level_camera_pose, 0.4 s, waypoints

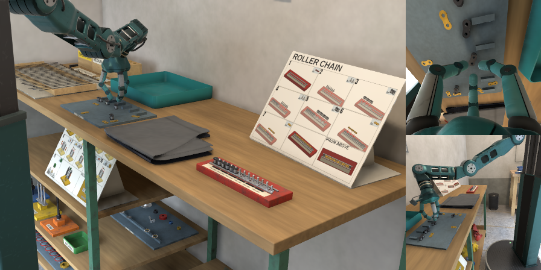R -291 496 1808, 0 100 0, 100 0 -3, 24, tips 0 -20 152, 18 10 152, -17 10 152. Base. Camera 551, 1 33 94, 100 -3 0
R427624702500600500600500497024t500500500i500500500m500500500 B500500500

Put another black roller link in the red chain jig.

R427624703500600500600500497026t500498500m498501500
